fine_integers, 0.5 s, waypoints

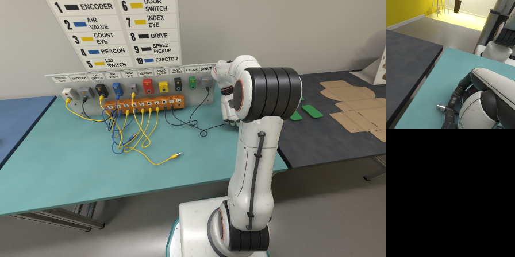R 514 -185 850, 14 -38 -92, -99 1 -15, 0, tips 25 51 154, 27 79 156, 9 64 89, -14 61 80, -31 59 72. Base. Head -8 49. Camera 19 146 1410, 65 -9 -75, -14 -99 0
51416,-18484,84991,20202,-21118,5626,0,2497,5070,15424,2667,7877,15630,947,6423,8876,-1400,6144,7957,-3101,5907,7235,0,0,0,-1355,8489

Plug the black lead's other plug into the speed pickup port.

50583,-18123,87301,20136,-21186,5601,63,2495,5474,15230,2668,7482,15437,950,6426,8866,-1418,6182,7924,-3030,5874,7216,7,-5,-1,-1330,8487
